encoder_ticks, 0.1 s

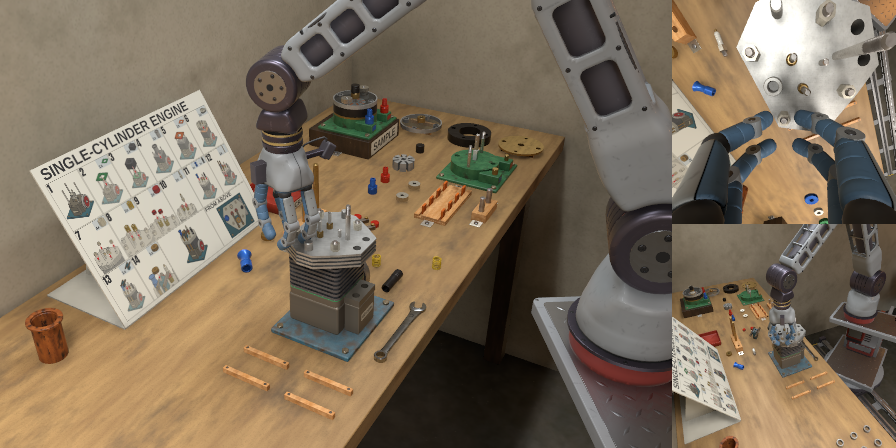R joints 19 24 106 0 50 -143, 781 -173 187, 0 0 -100, -55 83 0, 23, tips 18 -19 147, 18 19 147, -18 17 146, -18 -17 146. Torso joints 399. Base. Camera 755 753 761, -5 -85 -52, -100 6 0
2267,2323,3251,2049,2618,423,23,18,-19,147,18,19,147,-18,17,146,-18,-17,146,399,0,0,2048

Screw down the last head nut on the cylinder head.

2263,2316,3263,2049,2612,206,22,18,-18,147,18,20,147,-18,18,146,-18,-18,146,399,0,0,2048
